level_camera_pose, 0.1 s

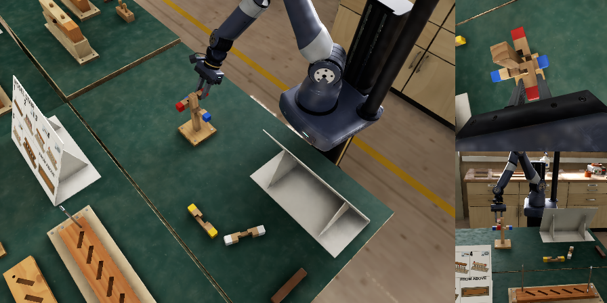R -111 946 917, -38 87 -32, -65 0 76, 25. Base. Camera 1902, 0 83 56, 100 0 0
R472736479462587468435500576025 B500500500

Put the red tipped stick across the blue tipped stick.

R473737479463587467434500576001
